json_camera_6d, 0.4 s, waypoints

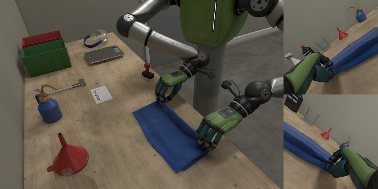R 92 29 882, -30 87 40, -85 -6 -52, 3, tips 16 43 122, 20 61 126, 4 60 125, -12 52 122, -28 55 109. L 198 150 698, -30 87 40, 85 6 52, 0, tips 18 -44 123, 24 -60 126, 5 -57 125, -12 -51 121, -27 -54 110. Camera 1476, -9 -81 -58
{"right": {"position": [0.092, 0.029, 0.882], "rotation": [0.429, 0.495, -0.756, -0.851, -0.060, -0.522], "gripper": 0.003, "thumb": [0.016, 0.043, 0.122], "index": [0.020, 0.061, 0.126], "middle": [0.004, 0.060, 0.125], "ring": [-0.012, 0.052, 0.122], "little": [-0.028, 0.055, 0.109]}, "left": {"position": [0.198, 0.150, 0.698], "rotation": [-0.427, -0.493, 0.758, 0.853, 0.058, 0.518], "gripper": 0.000, "thumb": [0.018, -0.044, 0.123], "index": [0.024, -0.060, 0.126], "middle": [0.005, -0.057, 0.125], "ring": [-0.012, -0.051, 0.121], "little": [-0.027, -0.054, 0.110]}}

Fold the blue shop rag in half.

{"right": {"position": [0.096, 0.033, 0.888], "rotation": [0.428, 0.496, -0.756, -0.851, -0.060, -0.522], "gripper": 0.000, "thumb": [0.019, 0.068, 0.109], "index": [0.020, 0.039, 0.117], "middle": [0.005, 0.050, 0.121], "ring": [-0.012, 0.052, 0.122], "little": [-0.028, 0.055, 0.109]}, "left": {"position": [0.201, 0.155, 0.702], "rotation": [-0.426, -0.492, 0.759, 0.854, 0.059, 0.518], "gripper": 0.000, "thumb": [0.020, -0.071, 0.108], "index": [0.020, -0.039, 0.118], "middle": [0.005, -0.049, 0.121], "ring": [-0.012, -0.051, 0.121], "little": [-0.027, -0.054, 0.110]}}
